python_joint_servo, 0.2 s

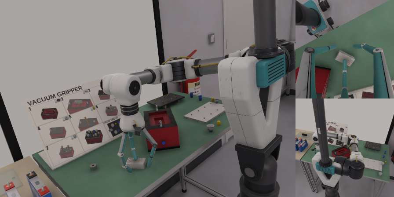R joints 86 -13 -85 88 -99 97 -116, 317 256 33, 2 0 -100, 81 59 1, 63, tips 0 -39 200, 34 19 200, -31 18 198. Torso joints 306. Base. Camera -274 650 517, 74 -59 -33, -66 -74 -13
arm.servo_j([1.506, -0.224, -1.475, 1.537, -1.727, 1.696, -2.025])
arm.gripper.move(0.063)
arm.move_thumb(0.000, -0.039, 0.200)
arm.move_index(0.034, 0.019, 0.200)
arm.move_middle(-0.031, 0.018, 0.198)
torso.move(0.306)
base.move(0.000, 0.000, 0.000)

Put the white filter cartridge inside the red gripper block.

arm.servo_j([1.509, -0.210, -1.463, 1.541, -1.715, 1.697, -2.034])
arm.gripper.move(0.080)
arm.move_index(0.034, 0.020, 0.200)
arm.move_middle(-0.052, 0.030, 0.203)
